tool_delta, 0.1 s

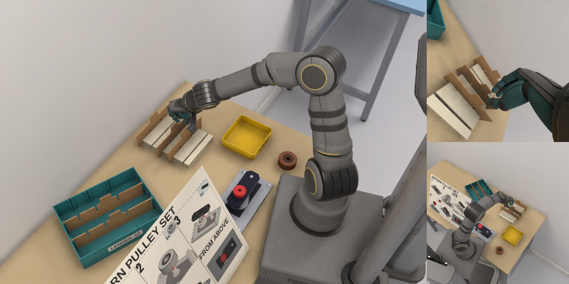R -79 992 903, 13 97 20, -86 1 51, 13, tips 13 27 105, 17 52 105, 3 52 105. Base. Camera 1981, 1 77 64, 100 -1 0

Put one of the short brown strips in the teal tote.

R503500531500500504501t500500500i500500500m500500500 B500500500
